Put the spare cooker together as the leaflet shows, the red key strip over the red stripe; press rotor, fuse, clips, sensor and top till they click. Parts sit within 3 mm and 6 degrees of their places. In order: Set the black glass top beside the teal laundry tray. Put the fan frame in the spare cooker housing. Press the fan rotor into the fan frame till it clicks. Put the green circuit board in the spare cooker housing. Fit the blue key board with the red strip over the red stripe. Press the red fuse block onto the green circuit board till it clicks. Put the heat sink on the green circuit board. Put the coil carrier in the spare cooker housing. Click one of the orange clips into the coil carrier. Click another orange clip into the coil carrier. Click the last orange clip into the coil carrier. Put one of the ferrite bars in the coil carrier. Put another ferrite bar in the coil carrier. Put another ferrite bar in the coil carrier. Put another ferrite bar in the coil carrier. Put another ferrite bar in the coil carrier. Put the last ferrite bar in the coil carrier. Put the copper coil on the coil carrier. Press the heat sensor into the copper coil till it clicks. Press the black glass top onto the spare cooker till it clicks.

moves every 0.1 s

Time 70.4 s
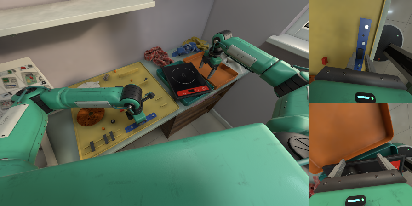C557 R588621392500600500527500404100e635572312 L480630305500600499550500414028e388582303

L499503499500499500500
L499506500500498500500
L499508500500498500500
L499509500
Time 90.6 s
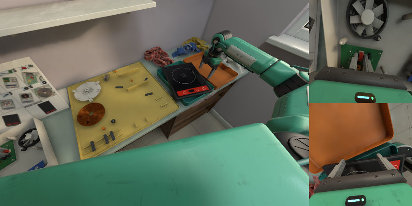C557 R588621393500600500527500404100e636572313 L325635266500600500569500428017e348547182

L501490499
L501481499
L501471499
L503465501500500500540
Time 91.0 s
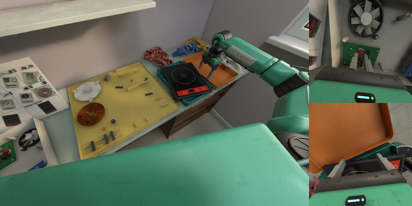C557 R588621393500600500527500404100e636572313 L325627266499600500569501428017e350546179

L509469509500500500540
L517478520500501500540
L528488534500505500529e488512526
L536495545500508500500
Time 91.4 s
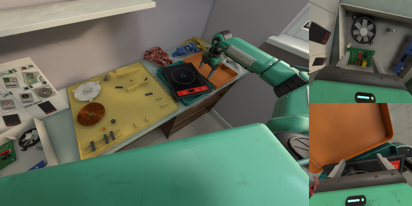C557 R588621393500600500527500404100e636572313 L332618275499600500567501426068e347548184

L541499550500510500500
L543502551500510500500
L542502551500510500500
L541502550500510499500
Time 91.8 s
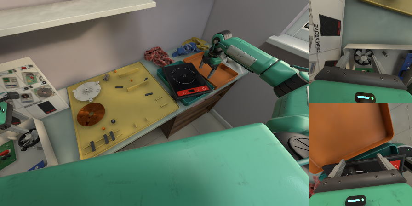C557 R588621393500600500527500404100e636572313 L350618297499600500555501417068e341554204

L541502551500511499500
L539502552501510500500
L539502552501510500500e503514564
L539501552500510500500e507511564
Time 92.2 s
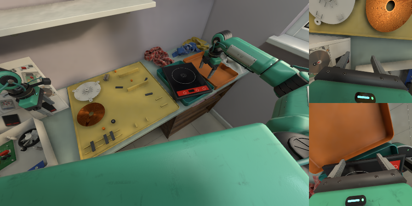C557 R588621393500600500527500404100e636572312 L365619317500600500543500410068e340561230

L538501553500510500500
L537502554501510500500
L536502554501510500500
L535502553501510500500
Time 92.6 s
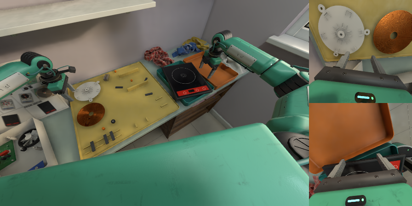C557 R588621392500600500527500404100e636572312 L383620344500600500527500404068e346566258

L535502554501511500500
L533502555501511500500
L533503557501510500500
L532503556501510501500
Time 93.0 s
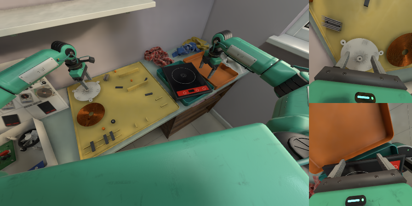C557 R588621392500600500527500404100e636572312 L396622365500600500513500401068e361568282

L529503553501509501500
L526504548501508500500
L520509539501505500500
L515513529
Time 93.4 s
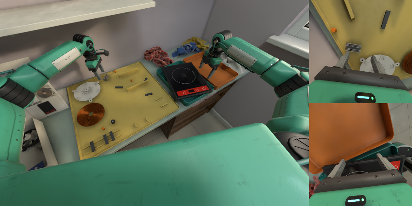C557 R588621392500600500527500404100e636572312 L409624389500600500500500400068e379568301

L508515516
L501513506
L498507500
L498502498
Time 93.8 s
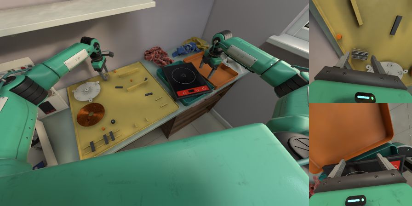C557 R588621392500600500527500404100e636572312 L412630394499600500500500400068e385570304

hold
hold
hold
hold
L498499499
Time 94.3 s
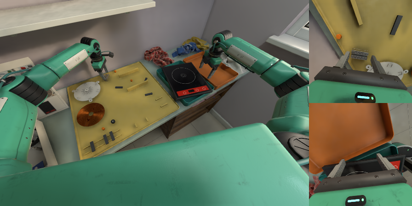C557 R588621392500600500527500404100e636572312 L412630394499600500500500400068e385570304

hold
L498499498
L499499498
hold
hold
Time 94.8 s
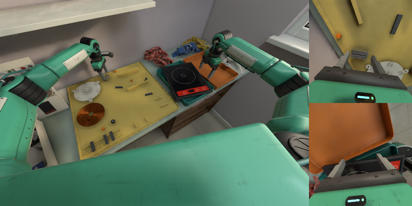C557 R588621392500600500527500404100e636572312 L411630394499600501500501400068e384570304

L499504500
L498508501500501500500
L498510500
L499510500
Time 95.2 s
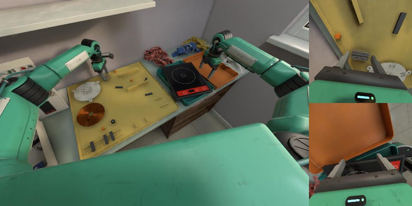C557 R588621392500600500527500404100e636572312 L411633394499600500499500400068e385572304

L499508499
L499505499
hold
hold
